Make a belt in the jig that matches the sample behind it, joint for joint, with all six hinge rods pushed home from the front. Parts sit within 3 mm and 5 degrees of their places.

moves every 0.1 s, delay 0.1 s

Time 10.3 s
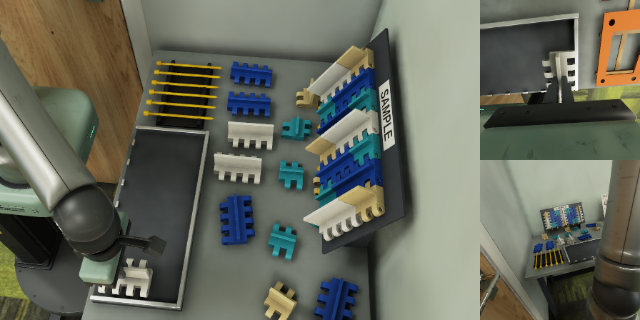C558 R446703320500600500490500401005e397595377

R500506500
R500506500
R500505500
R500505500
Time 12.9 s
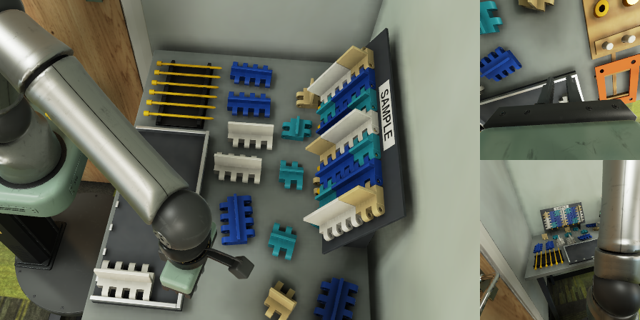C558 R482699315499600500465500406022e418604367

R555508492499511499500
R551508492499511499500
R546507494500510499500
R535505495500507499500
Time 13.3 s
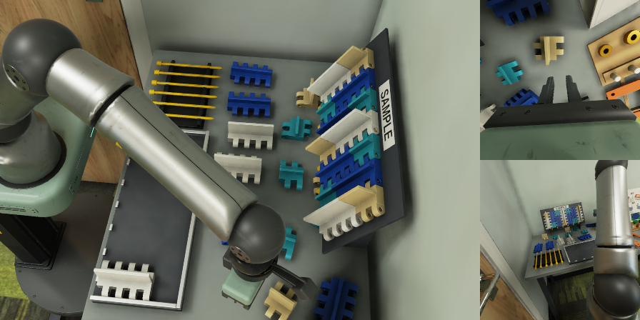C558 R506703312499600500450500414022e435617361

R522503497500504500500
R510501498
R504501499
hold
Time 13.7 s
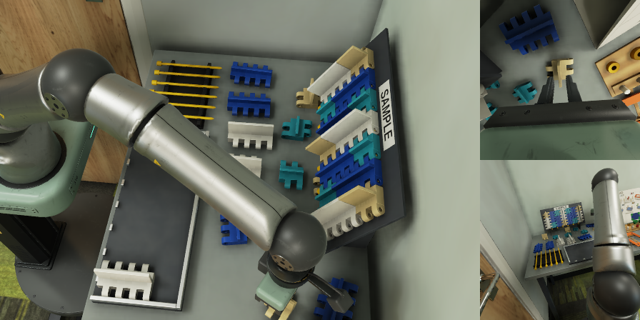C558 R517704311499600500443500418022e443625359

hold
R500509499
R500518499
R500518499500501500500
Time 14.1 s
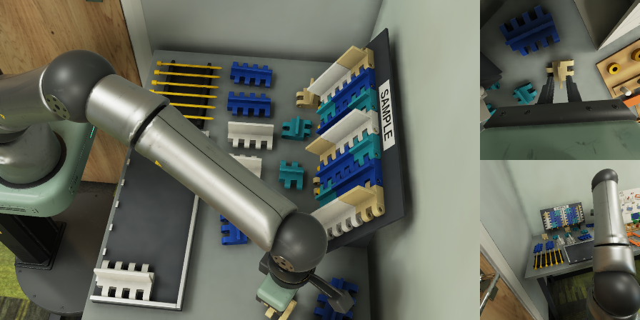C558 R517707310500600500444500417022e444627358

R500511500
hold
hold
R500500500
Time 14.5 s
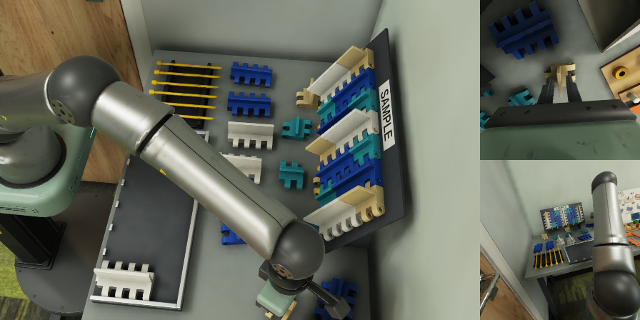C558 R517711310500600500443500418022e445627358

hold
R500500500500500500478
hold
hold
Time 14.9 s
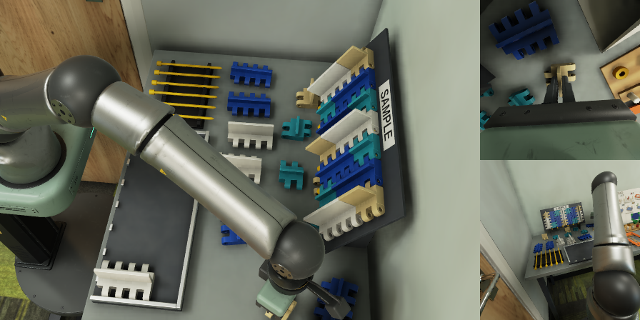C558 R517711310500600500443500418005e445627358

hold
R498499500
R489494501
R478488502500499500500
R468483504500497499500
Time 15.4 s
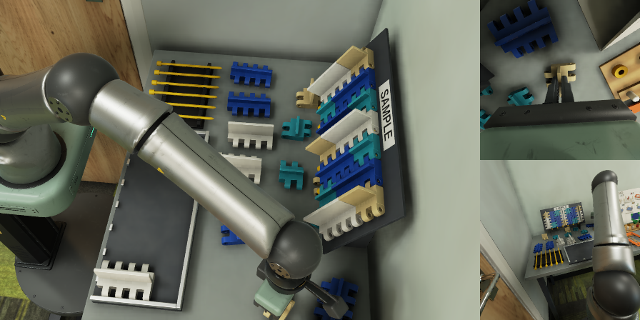C558 R515710310500600500443500418005e443625359

R460482505500496500500
R453482506500493500500
R450484507500490501500
R447488508500486501500
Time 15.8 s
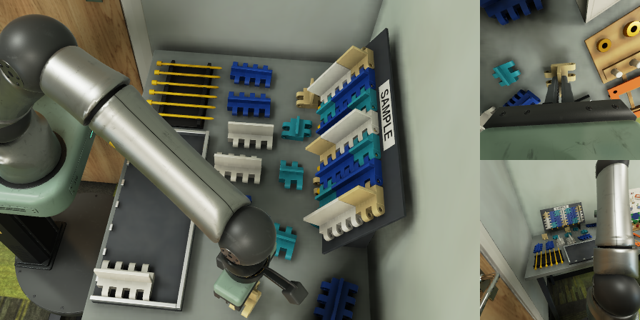C558 R498703312501600500449500414005e430612363

R448494509500482501500
R453500509500480500500
R461504508501481500500
R471505505501484501500
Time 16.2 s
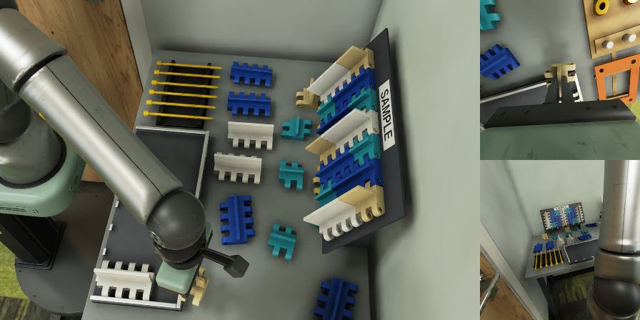C558 R473700317501600500476500403005e411600370

R481505504500488501500
R491503503
R497501500500498500500
hold
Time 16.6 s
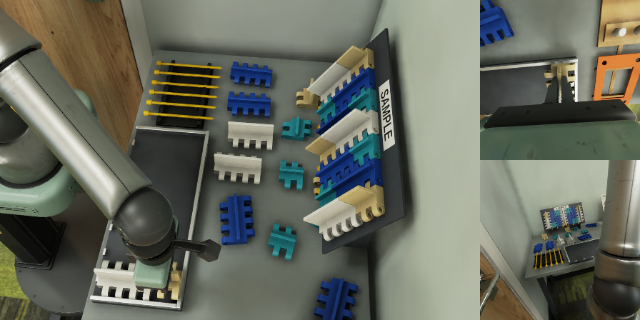C558 R466702318500600500490500400005e408599371

R500500500
hold
R499502500
R498504500
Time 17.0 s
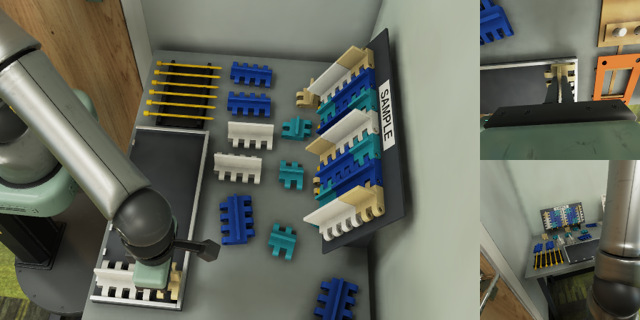C558 R466702318500600500491500400005e408599371

R497505500
R498505501
R499505500
R500505500
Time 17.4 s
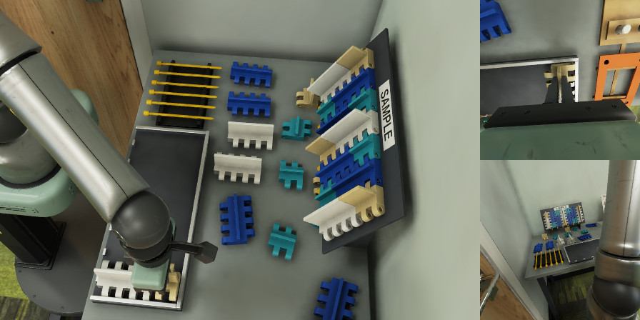C558 R465704318500600500491500400005e408599370

R500505500
R500505500
R500506500
R500506500
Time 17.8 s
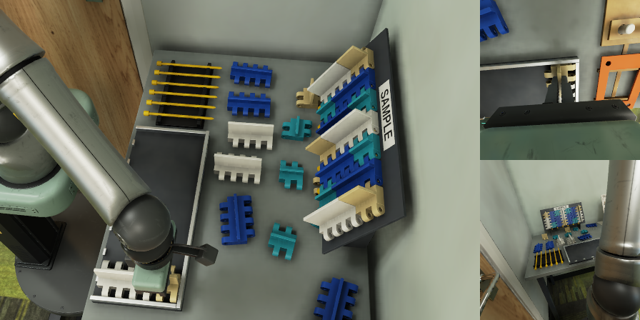C558 R465707318500600500491500400005e409599369

R500505500
R500503500
hold
hold
R500500500
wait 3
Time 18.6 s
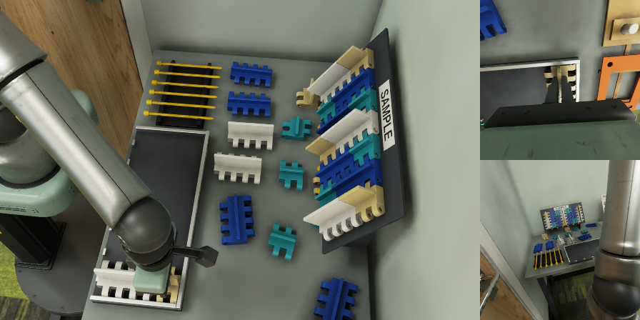C558 R465708318500600500491500400005e409600369

R500500500500500500517
hold
hold
hold
R500497500
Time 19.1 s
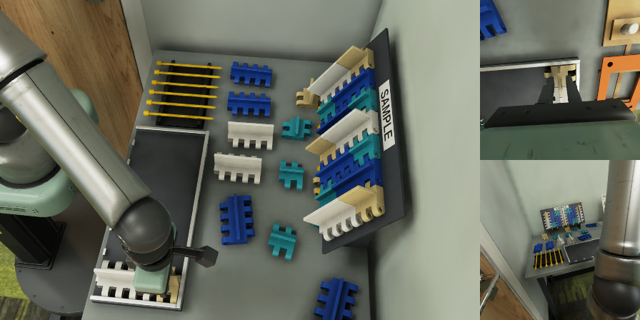C558 R465708318500600500491500400022e409600369

R500488500
R503479501500501499500
R513473506500502498500
R526476511499503496500
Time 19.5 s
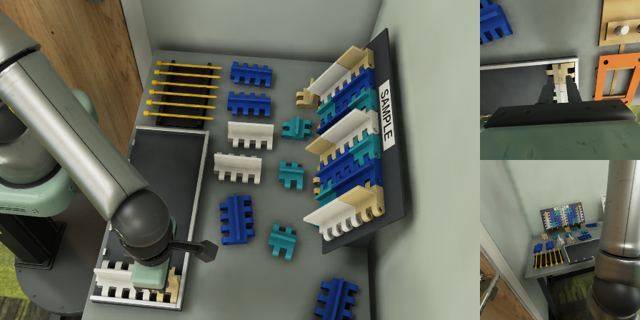C558 R467700319502600500489500401022e407598372

R539493516498504493500
R548508519498505491500
R551514521498505491500
R551514522498505490500
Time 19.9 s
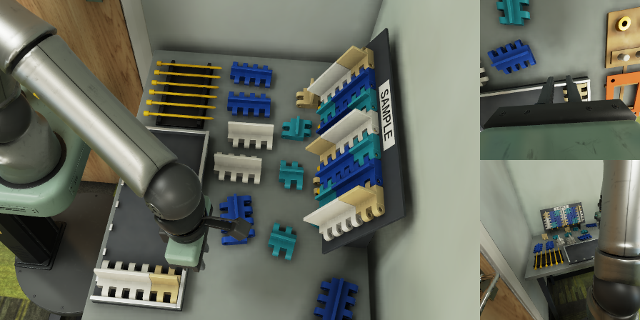C558 R484700326512599497483499401022e410599373

R551514521498505490500
R550514520498505490500
R549513520498505491500
R543511518498505492500
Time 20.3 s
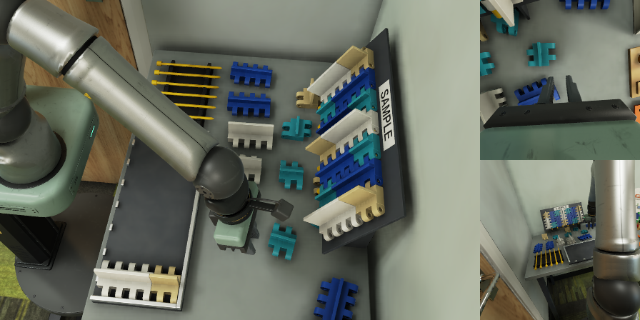C558 R506706335525597493475499403022e420603373

R532509513499504493500
R520505508499502495500
R509502503
R502501501
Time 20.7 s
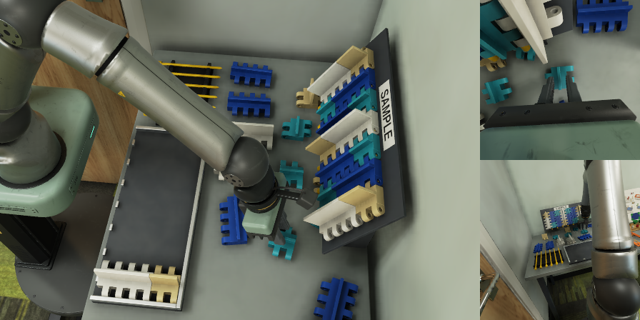C558 R519709341533594490471500404022e428607376

hold
R500500500
R500502500
R501510500
R501515500
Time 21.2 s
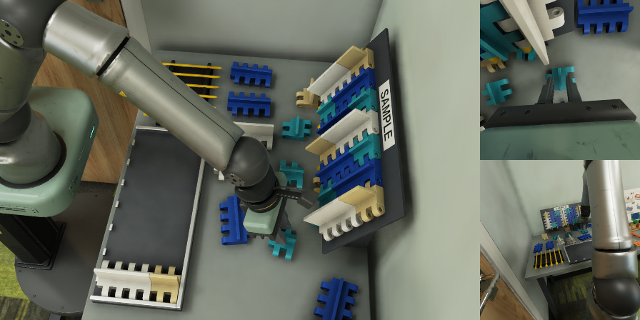C558 R519710341533594490471500404022e428607375

R501511500
R500504500
hold
hold
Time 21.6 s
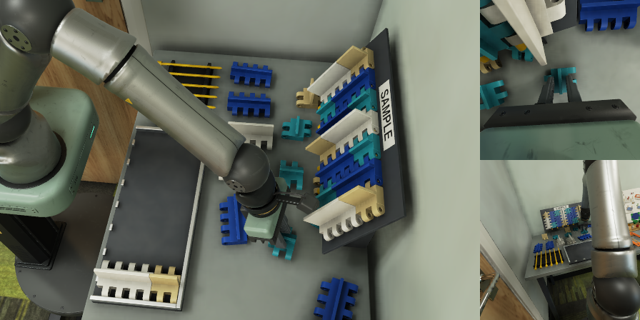C558 R519714341533594490471500404022e430608375

R500500499500500500478
hold
R500500500
hold
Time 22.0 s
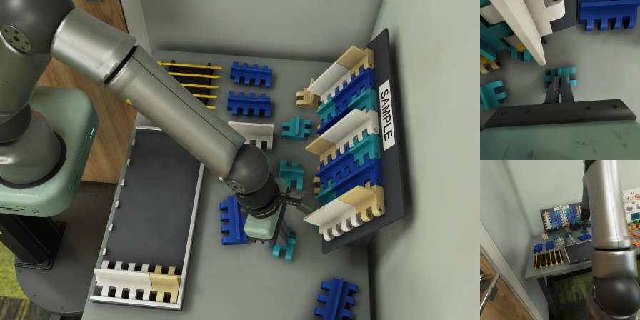C558 R519714340533594490471500404005e430609375

hold
R500493500
R499482500
R488476499
R474476498500498500500
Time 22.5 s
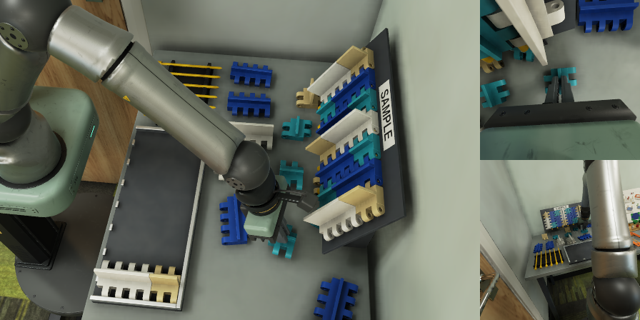C558 R519711340533594490471500404005e429607375

R460483496501497500500
R450492495501496500500
R445497495500496500500
R445498495500496501500
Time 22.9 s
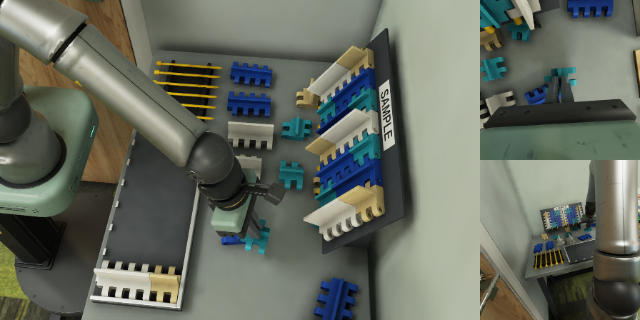C558 R503703339534594492475500403005e414599377

R446499495500496501500
R445499495500496501500
R445498495500496501500
R445499495500496501500
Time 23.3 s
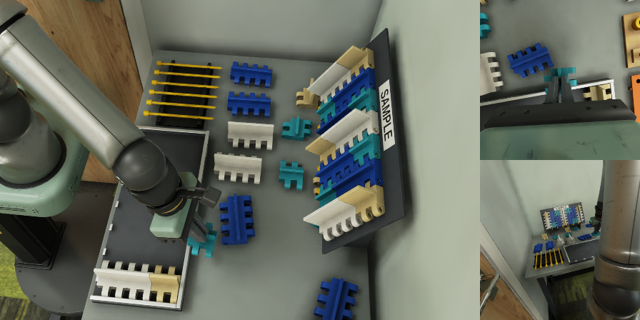C558 R478702337534594493481500402005e397594381

R445499495501496500500
R446498495501496500500
R450500495500496501500
R457503496500496501500
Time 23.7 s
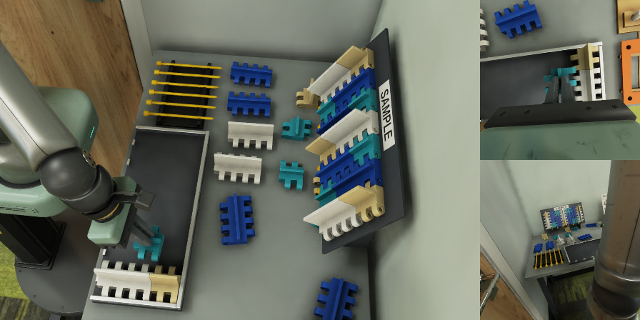C558 R454702334535594496487500401005e384591389

R472506497
R489509499
R499508500
hold
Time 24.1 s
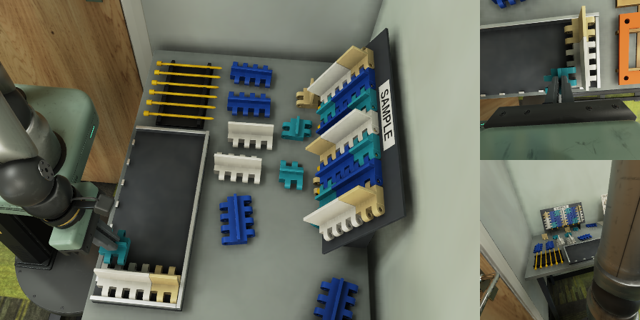C558 R441704333534594497490500400005e381591391

hold
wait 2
R500500500
R500503500
R500505500
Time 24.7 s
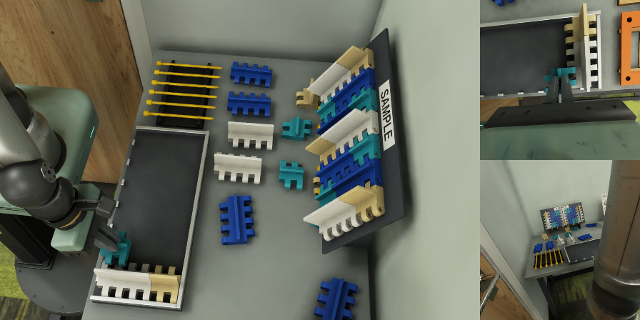C558 R441705333534594497490500400005e381591391

R500506499500499500500
R500505500
R500505500
R500505500
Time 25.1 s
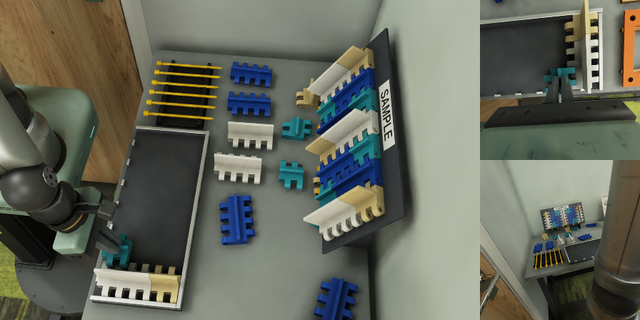C558 R441707333534594497491500400005e382591389

R500506500
R500506500
R499506500
R499505500
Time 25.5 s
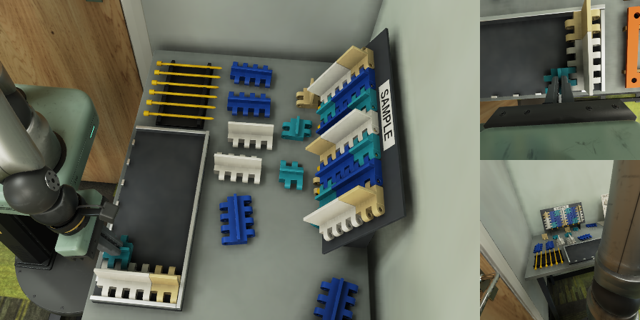C558 R441710333534594497491500400005e384591387

R500502500
hold
hold
R500500500500500500517
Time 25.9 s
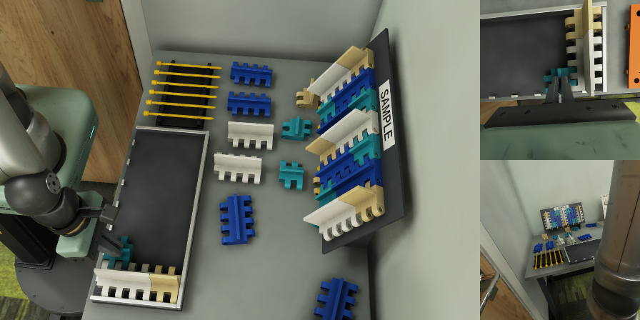C558 R441711333534594497491500400005e385591387

hold
hold
hold
R500496500
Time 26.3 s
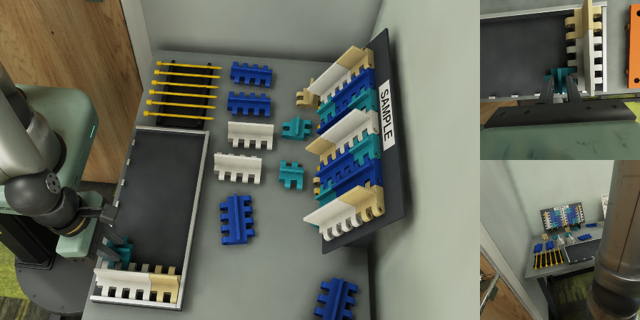C558 R441711333534594497491500400022e385591387

R501486500
R506481506499497501500
R519485521498491503500
R531491532497486505500
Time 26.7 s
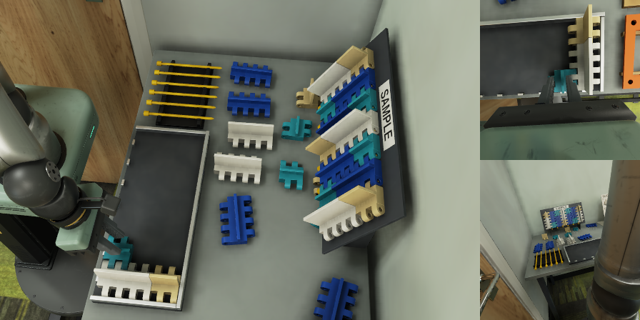C558 R443705335533594497495499400022e382591390

R536495537496484505500
R537497539496483505500
R537498539496482506500
R537498539496482506500
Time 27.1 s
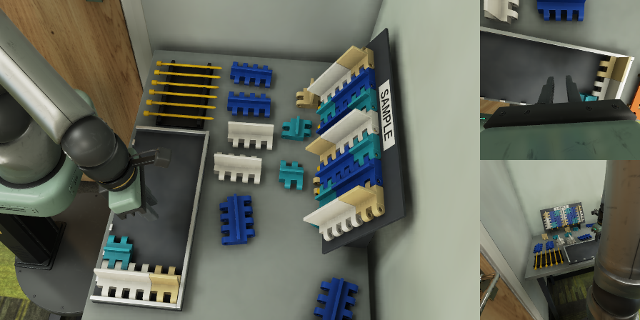C558 R459703352525597499520493402022e383591392

R538498539496483505500
R537498540496483505500
R537498539497483505500
R537498539497482505500
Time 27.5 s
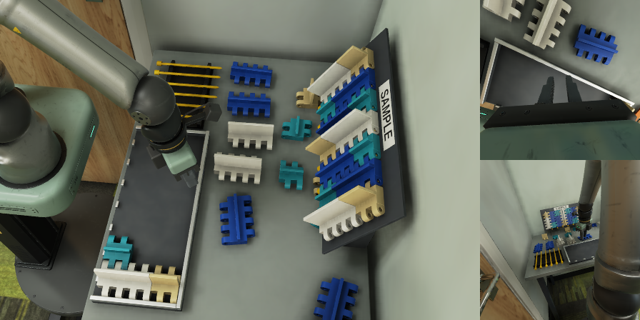C558 R478702372516599498549490413022e395593388

R538498539496482504500
R538498539496483504500
R537498539496483505500
R537498539496482505500
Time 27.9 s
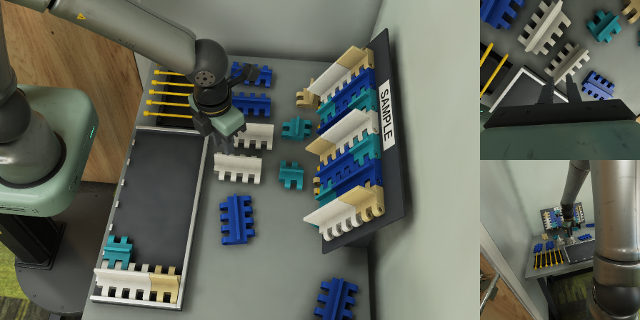C558 R494701389509599495571490430022e411597387

R537498539496482504500
R537498539497483504500
R538498539497483504500e541522505
R538499539496482504500e542525508
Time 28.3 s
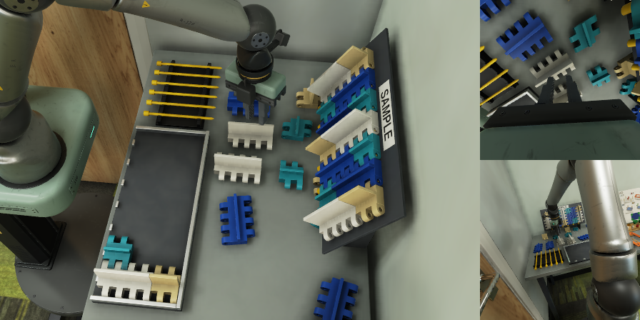C558 R511700407504600491588492453022e429605389

R537499539496482504500
R537498540496482504500
R537498539496483504500
R536500536497484504500
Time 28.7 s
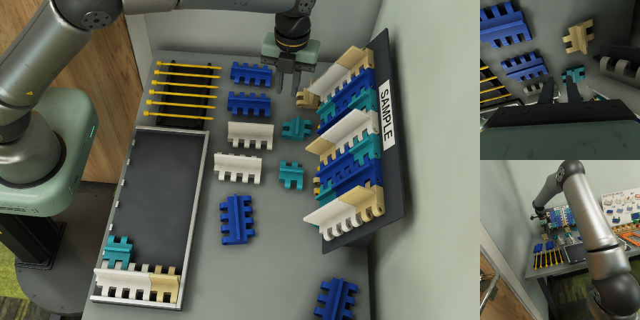C558 R528699424500599486598497479022e447619397

R533505530497486503500
R527509520498490502500
R517512509499495500500
R508510501
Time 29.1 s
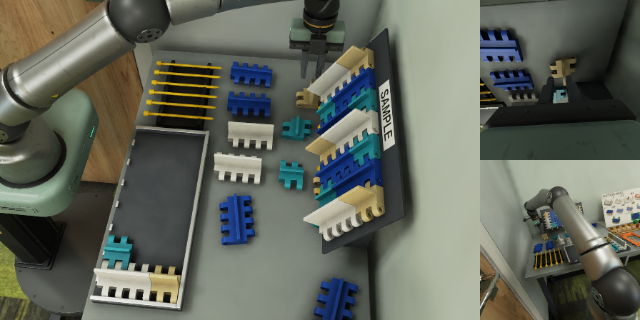C558 R538702434498598483600501494022e457632405

R503504500
hold
hold
R499510500
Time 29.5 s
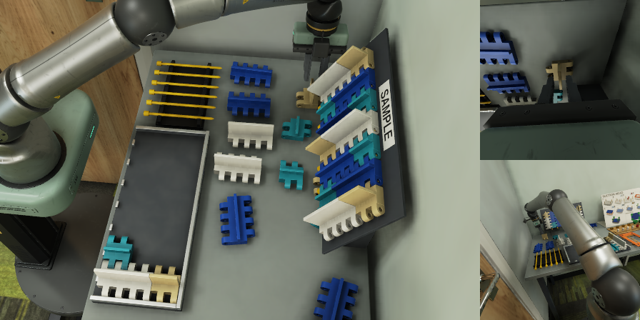C558 R540704434499598483600500495022e459635406

R499519500
R500518501
R499512501
hold
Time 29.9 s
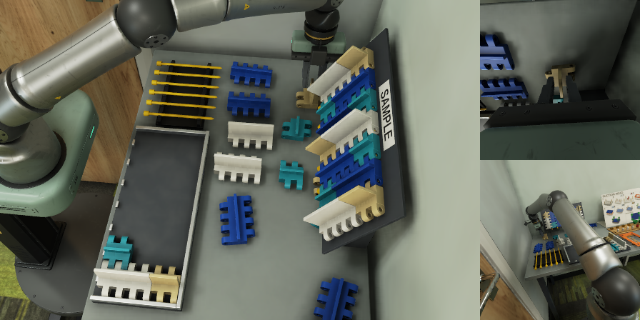C558 R539710434499598483600500494022e459636406

hold
R500500500
hold
R500500500500500501478
hold
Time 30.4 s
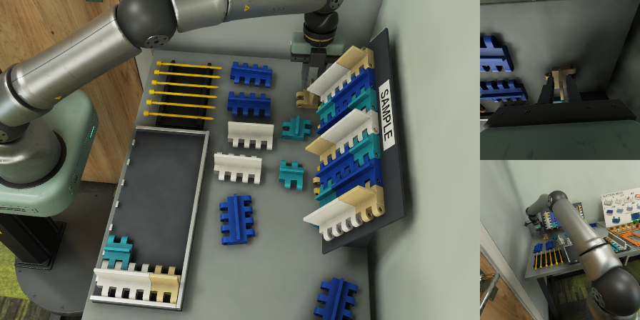C558 R539711434499598483600500494022e459636406

hold
hold
R499499500
R495492500
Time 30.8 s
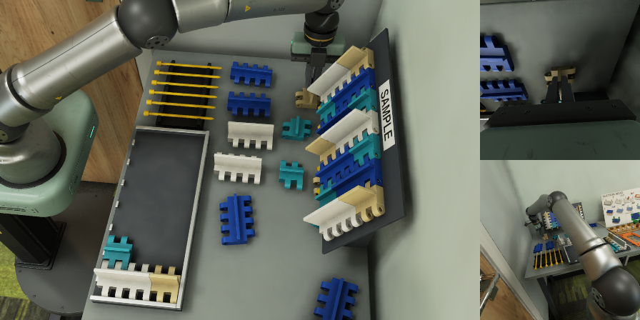C558 R539711434499598483600500494005e460636406

R488482499500501500500
R477471496500503500500
R469466492500506500500
R462468485500511500500
